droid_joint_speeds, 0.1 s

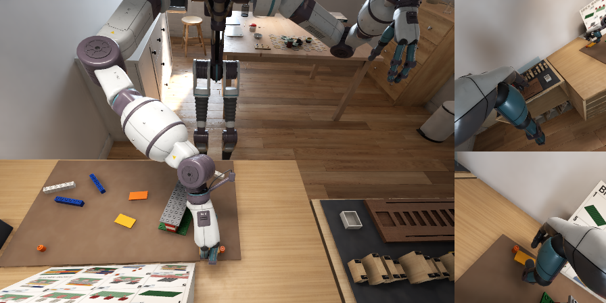R joints 88 23 -96 68 43 -47 63, 901 -50 46, 5 1 -100, 100 7 5, 19, tips 24 31 134, 25 86 136, 9 55 93. L joints 9 60 45 127 71 -100 14, 455 545 411, 0 0 -100, -100 0 0, 119, tips 21 13 152, 30 -130 154, 6 -130 154. Torso joints 530. Base. Camera 1140 -51 748, -66 9 -74, 6 100 6

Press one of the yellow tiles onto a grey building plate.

[-0.02, -0.03, 0.00, -0.05, 0.00, 0.02, -0.01, 0.84, 0.000, 0.000, 0.000, 0.000, 0.000, 0.000, 0.000, 0.000, 0.000, 0.00, 0.00, 0.00, -0.01, 0.00, 0.01, -0.01, 0.00, 0.000, 0.000, 0.000, 0.000, 0.000, 0.000, 0.000, 0.000, 0.000, 0.000, 0.000, 0.000, 0.00]
